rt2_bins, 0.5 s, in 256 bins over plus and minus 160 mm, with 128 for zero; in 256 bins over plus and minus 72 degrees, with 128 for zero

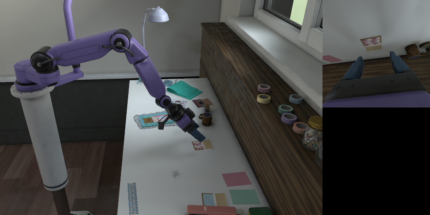R 558 387 63, 41 53 -74, -79 61 0, 76. Camera 1115 -454 743, -58 65 -49, 75 67 -1

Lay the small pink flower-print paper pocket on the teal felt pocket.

0 137 131 111 128 128 126 49
